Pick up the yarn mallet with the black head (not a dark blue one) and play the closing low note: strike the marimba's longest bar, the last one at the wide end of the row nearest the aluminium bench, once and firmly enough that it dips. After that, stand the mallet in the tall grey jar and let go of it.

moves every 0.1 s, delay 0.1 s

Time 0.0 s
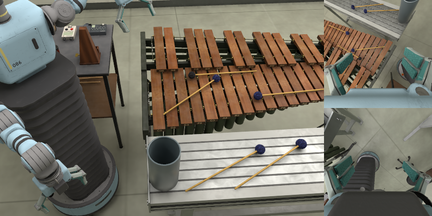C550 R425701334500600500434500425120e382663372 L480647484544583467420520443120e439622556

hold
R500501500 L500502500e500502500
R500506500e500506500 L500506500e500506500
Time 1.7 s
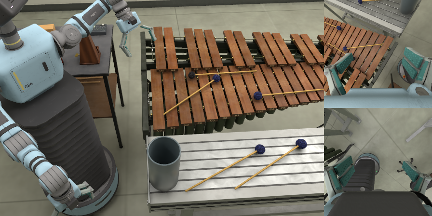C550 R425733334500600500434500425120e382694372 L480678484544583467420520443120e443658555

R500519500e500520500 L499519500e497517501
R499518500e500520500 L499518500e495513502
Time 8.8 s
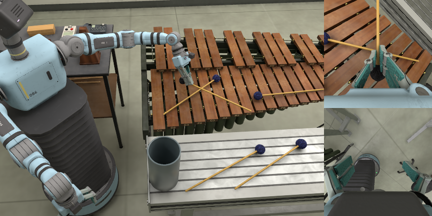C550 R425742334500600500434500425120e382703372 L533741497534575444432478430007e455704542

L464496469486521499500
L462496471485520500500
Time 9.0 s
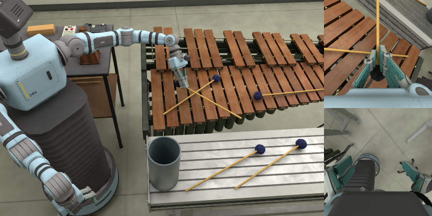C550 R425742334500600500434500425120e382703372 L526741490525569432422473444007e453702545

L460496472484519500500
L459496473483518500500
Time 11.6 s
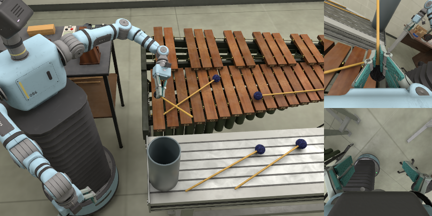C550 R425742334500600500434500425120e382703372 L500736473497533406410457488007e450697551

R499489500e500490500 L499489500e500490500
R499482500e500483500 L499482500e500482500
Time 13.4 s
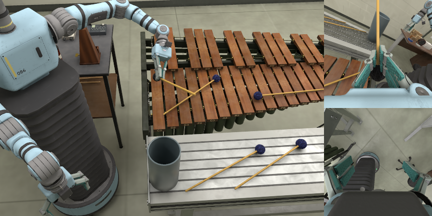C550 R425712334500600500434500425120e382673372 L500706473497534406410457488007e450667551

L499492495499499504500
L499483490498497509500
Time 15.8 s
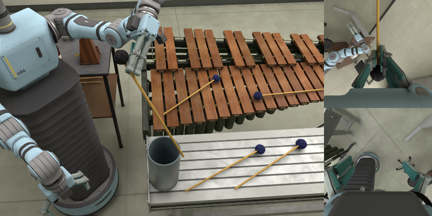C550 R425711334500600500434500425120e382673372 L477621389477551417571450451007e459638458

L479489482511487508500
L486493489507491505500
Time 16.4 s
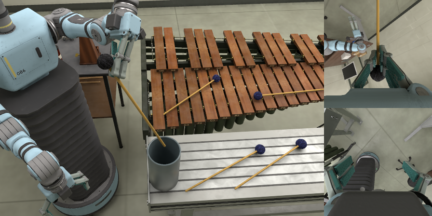C550 R425711334500600500434500425120e382673372 L471618384485559420582462457007e453632453

L500507501
L500515501500500501500
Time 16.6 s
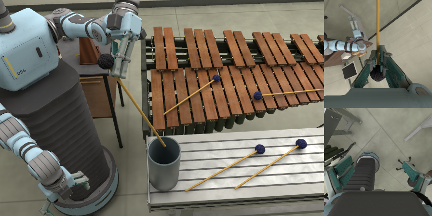C550 R425711334500600500434500425120e382673372 L471619384485559420582462457007e453634453

L502527500
L505538500
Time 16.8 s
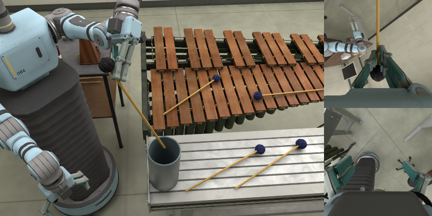C550 R425711334500600500434500425120e382673372 L471624384485558420583463458007e455641452

L508544499
L509547499
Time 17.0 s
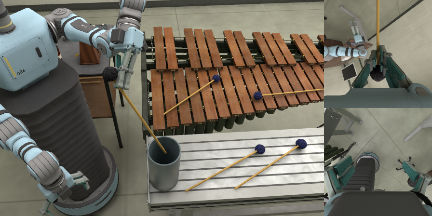C550 R425711334500600500434500425120e382673372 L473633384485558420583462458007e456650452

L508546498
L508546498501501500500
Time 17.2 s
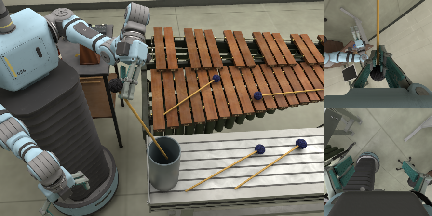C550 R425711334500600500434500425120e382673372 L475644383485558420583463457007e456659453

L508545499
L509545499
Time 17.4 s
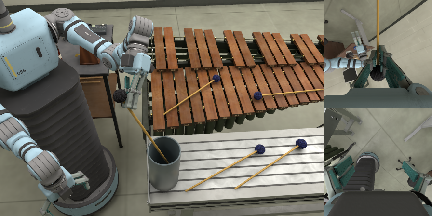C550 R425711334500600500434500425120e382673372 L477654383484558420582463457007e456666454

L508542499
L508539499
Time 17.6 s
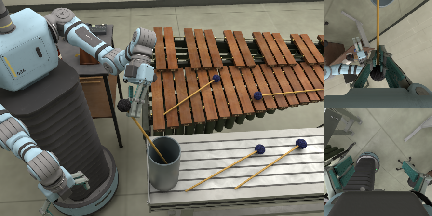C550 R425711334500600500434500425120e382673372 L479663383484558420582463457007e456673455

L506530500
L504523500
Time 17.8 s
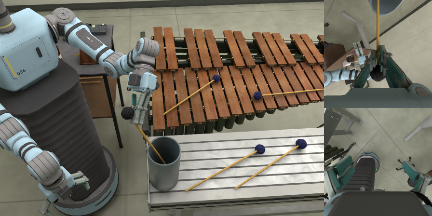C550 R425711334500600500434500425120e382673372 L480670382484558420582463456007e455677457

L503515500
L501508500
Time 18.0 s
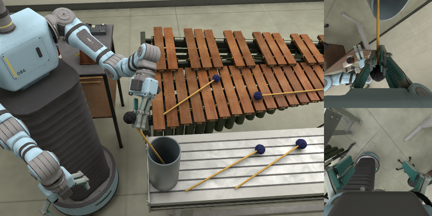C550 R425711334500600500434500425120e382673372 L481674382484558420582463456007e455679457

L500504500
hold
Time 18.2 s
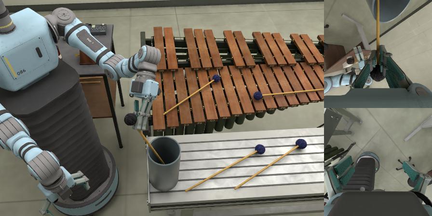C550 R425711334500600500434500425120e382673372 L481675382484558420582463457007e454680458

hold
L500500501500500500540
L500500501500500500540
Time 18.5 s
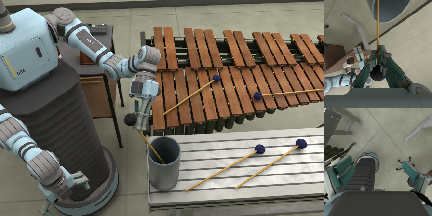C550 R425711334500600500434500425120e382673372 L481675382484558420582463457007e454680458

L500500500500500500540
L500500500500500500540
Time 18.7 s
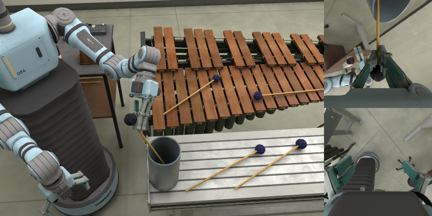C550 R425711334500600500434500425120e382673372 L481675382484558420582463457009e454680458

L500500500500500500540
L500500500500500500534
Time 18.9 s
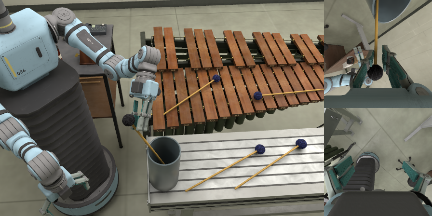C550 R425711334500600500434500425120e382673372 L481675382484558420582463457040e454680458

hold
hold
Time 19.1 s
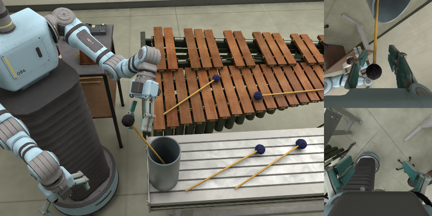C550 R425711334500600500434500425120e382673372 L481675382484558420582463457055e454680458

L500497503
L501492509
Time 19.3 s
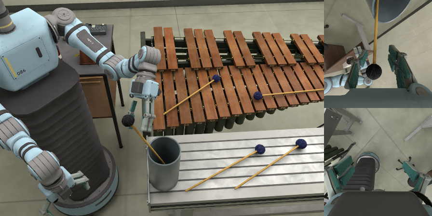C550 R425711334500600500434500425120e382673372 L481675383484558420582463457055e455680458

L503485516
L505479524
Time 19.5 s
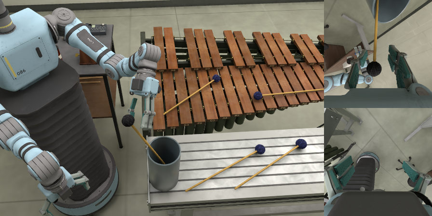C550 R425711334500600500434500425120e382673372 L482672386485558420582463457055e456679459

L506475530
L506473531
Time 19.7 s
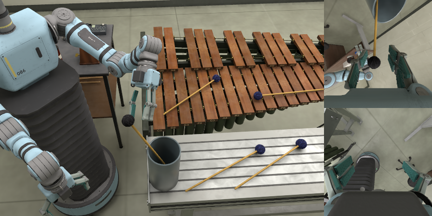C550 R425711334500600500434500425120e382673372 L483667392485558420582463457055e459677463

L505476527
L503482520
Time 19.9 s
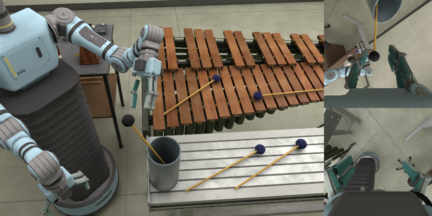C550 R425711334500600500434500425120e382673372 L485661398485558420582463457055e462674466

L502490511
hold
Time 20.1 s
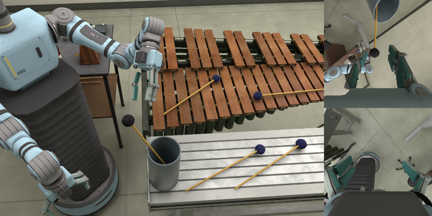C550 R425711335500600500434500425120e382673372 L485659401485558420582463457055e463673468

L500499500
hold
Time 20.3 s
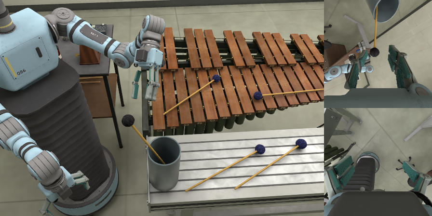C550 R425711334500600500434500425120e382673372 L485659401484558420582463457055e464673468

hold
hold
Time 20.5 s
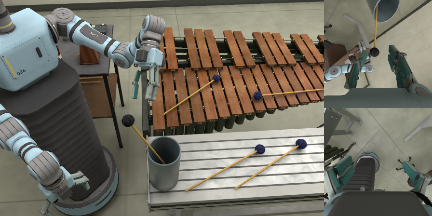C550 R425711334500600500434500425120e382673372 L485659401484558420582463457055e464672468

hold
hold
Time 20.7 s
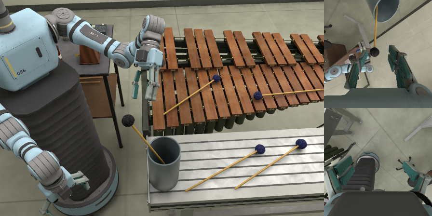C550 R425711334500600500434500425120e382673372 L485659401484558420582463457055e464672468

hold
hold
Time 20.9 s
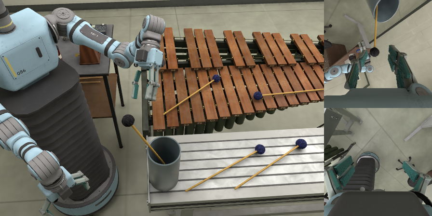C550 R425711334500600500434500425120e382673372 L485659401484558420582463457055e464672468

hold
hold
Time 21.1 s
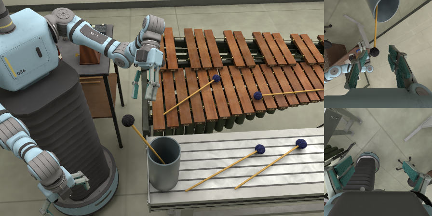C550 R425711334500600500434500425120e382673372 L485659401484558420582463457055e464672468

done
